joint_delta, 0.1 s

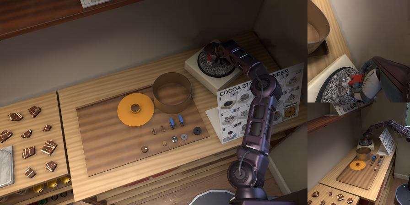R joints 56 117 -89 58 117 -35 -19, 112 -784 172, -17 -17 -97, 68 -73 0, 11, tips 14 23 91, 14 55 92, 5 38 53, -9 36 47, -18 35 43. Torso joints 632. Base. Camera 303 -4 1156, 8 -47 -88, -100 -3 -7

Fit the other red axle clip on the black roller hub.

R503494491497499505501489t500505498i501494497m500500500r500499500l500500500 B500500500
